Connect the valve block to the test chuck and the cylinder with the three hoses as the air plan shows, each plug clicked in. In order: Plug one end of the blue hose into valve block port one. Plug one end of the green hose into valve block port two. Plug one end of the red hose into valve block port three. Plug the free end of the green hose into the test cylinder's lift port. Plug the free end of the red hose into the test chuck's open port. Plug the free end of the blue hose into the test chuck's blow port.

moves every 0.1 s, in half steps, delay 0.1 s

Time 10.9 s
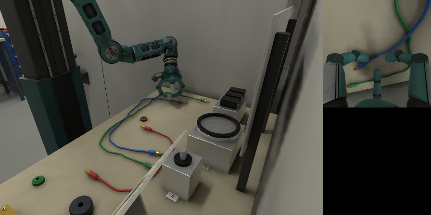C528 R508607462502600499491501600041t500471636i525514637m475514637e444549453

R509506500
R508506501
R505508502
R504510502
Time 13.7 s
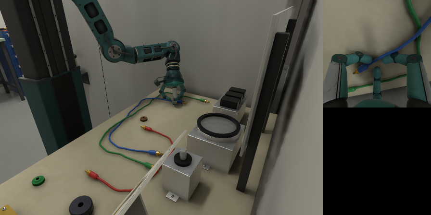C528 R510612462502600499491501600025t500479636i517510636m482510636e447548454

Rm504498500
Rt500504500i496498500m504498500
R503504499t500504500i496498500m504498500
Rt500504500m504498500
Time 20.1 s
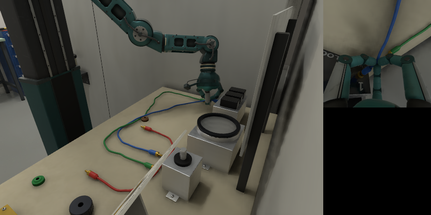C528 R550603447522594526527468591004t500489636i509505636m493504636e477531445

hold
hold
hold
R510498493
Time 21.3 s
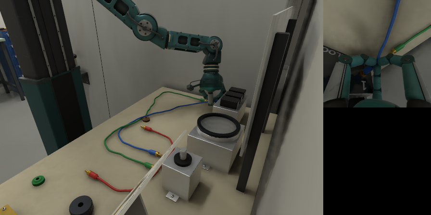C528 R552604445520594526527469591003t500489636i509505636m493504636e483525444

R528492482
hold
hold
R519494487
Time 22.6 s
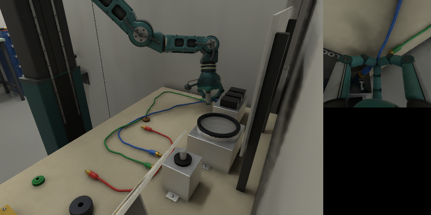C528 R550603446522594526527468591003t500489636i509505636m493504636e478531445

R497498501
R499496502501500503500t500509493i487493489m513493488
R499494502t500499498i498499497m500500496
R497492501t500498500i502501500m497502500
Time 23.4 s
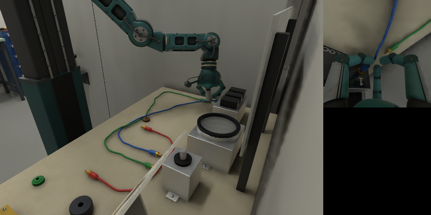C528 R550599447521594526527468591018t500483637i515509636m485508636e477531445

R486480520492472503500i505503500
R478484529490466502500m497502500
R473490536490464502500
R469496539490464502500
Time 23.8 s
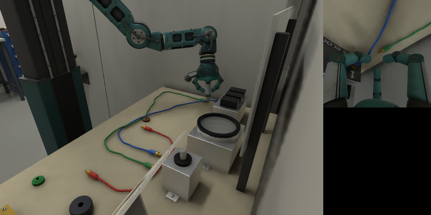C528 R546595452514596524507475597031t500476637i521512637m479512637e473535449

R469502539488464501500
R469506539488462501500
R468510541489462499500
R468514541490464498500
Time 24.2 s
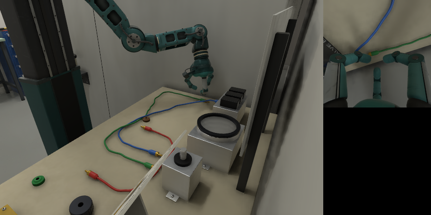C528 R539596460507598519480483596032t500476637i521512637m479512637e466539453

R469518539490464498500
R473522536490464498500
R475524530492468499500
R481524522495474498500
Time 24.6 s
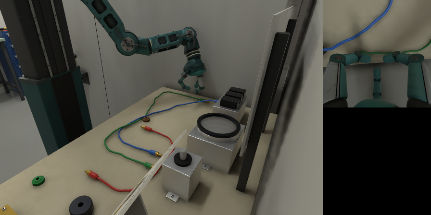C528 R533600468504599513455491589032t500476637i521512637m479512637e459543456

R489522515495482498500
R494520508496488498500
R498516504498492499500
R500508500
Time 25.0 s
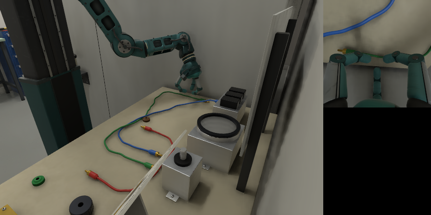C528 R530605471504599509444494582032t500476637i521512637m479512637e456544456

R500502500
hold
hold
R500504500
R502508501501500498500
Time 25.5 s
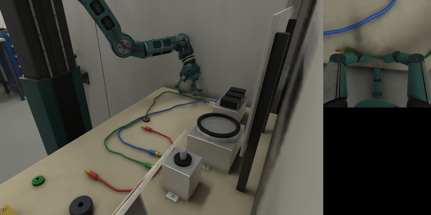C528 R530605471504599509443494582032t500476637i521512637m479512637e456544456

R505508502
R504510502
R502510501
R500512500
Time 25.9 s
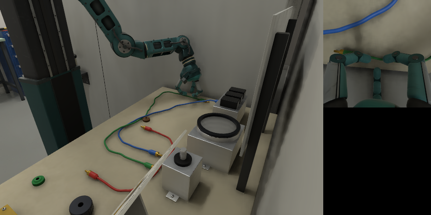C528 R531607471504599510443495582032t500476637i521512637m479512637e457543457

R502510501
R502510501
R500510500
R500510500
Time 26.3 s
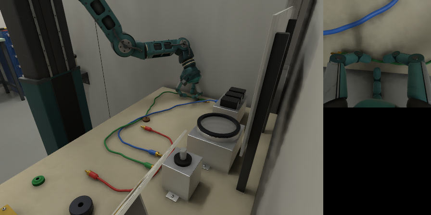C528 R531610471505599510443495582032t500476637i521512637m479512637e457543457

R500508500
R500508500
R500508500
R500508500
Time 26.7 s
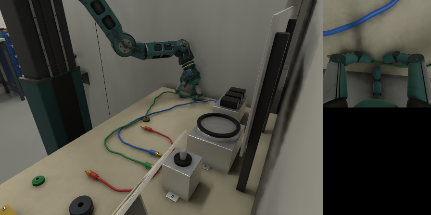C528 R531612471505599510443495582031t500476636i521512636m479512637e458543457

hold
hold
Rt500502501i499500501m502499500
Rt500505501i496498501m505497500
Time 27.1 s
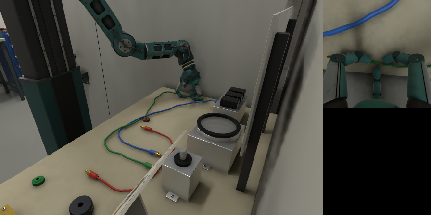C528 R531612471505599510443495582030t500477636i520512636m479512637e458543457

R499506502
Rt500504501i496498501m505497500
Rt500503501i496498501m505497500
R499508502t500503501i496498501m505497500
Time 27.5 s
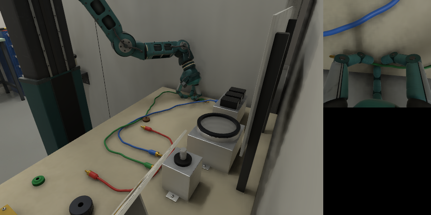C528 R531612471505599509443495582018t500483636i515509636m485508637e458543457

Rt500503500i496498500m505497499
R502500501500500500500t500504500i496498500m505497499
R500500500i496498501m505497500
Rt500504500i496498500
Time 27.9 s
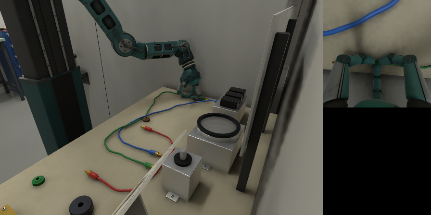C528 R532612471505599509443495582008t500486637i511506636m490506637e458543457

Rt500505500i496498500m505497499
Rt500503500i495497500m501499499
Rt500500499
R497504501i494497499
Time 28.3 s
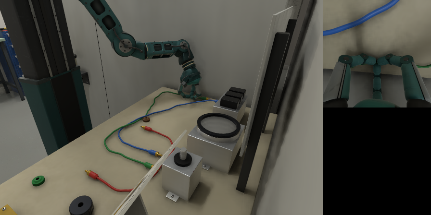C528 R532612471505599509443495582005t500488637i508504638m490506638e458543457

Rt500503498i497498497m504498497
Rt500509495i490494491m512493491
Rt500514490i483490483m519489483
Rt500515488i480488480m522487479
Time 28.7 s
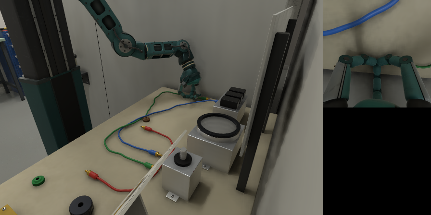C528 R531612471505599509443495582003t500490636i507504637m490506638e458543457

hold
Rt500514489
hold
hold
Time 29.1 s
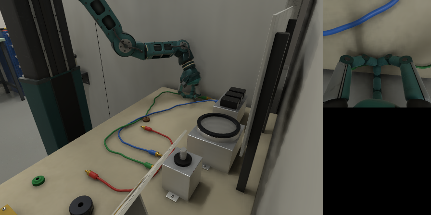C528 R531612471505599509443495582002t500491636i507504637m490506638e458543457

hold
hold
hold
hold
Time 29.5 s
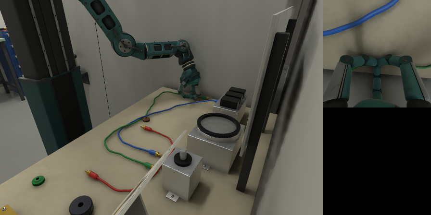C528 R531612471505599509443495582002t500491636i507504637m490506638e458543457

hold
R498498499
R498492499
R500478500
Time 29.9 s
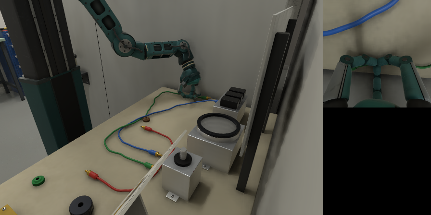C528 R531611471505599509443495582002t500491636i507504637m490506638e457543457

R500464500
R499446497503500499500
R498432495503502499500
R494428489500506500500
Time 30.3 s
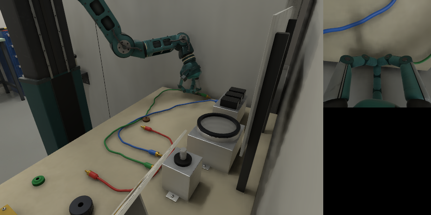C528 R531600471506599511443495582002t500491636i507504637m490506638e456544456

R489432480497508503500
R482448463494512504500
R474464446494514504500
R469480438495514506500
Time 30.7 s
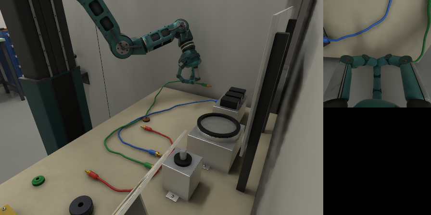C528 R527588463505600507451497587002t500492636i507504637m490506638e454545454

R469490433495514506500
R470496431496514505500
R468502430496514505500
R472508432494514504500
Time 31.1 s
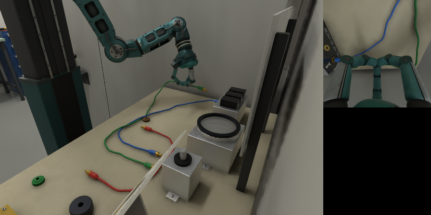C528 R520587448502600504460497592002t500492636i507504637m490506638e450547449

R473516435495514502500
R478532442495512502500
R484548453497510503500
R490562469
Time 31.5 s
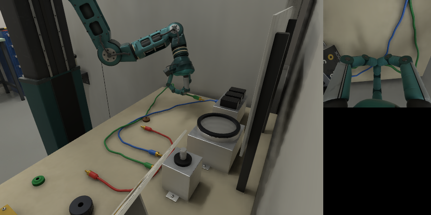C528 R515594436500600501469499595002t500492636i507504637m490506638e446549445

R494568484499504502500
R498562495
R500552500
R499538502
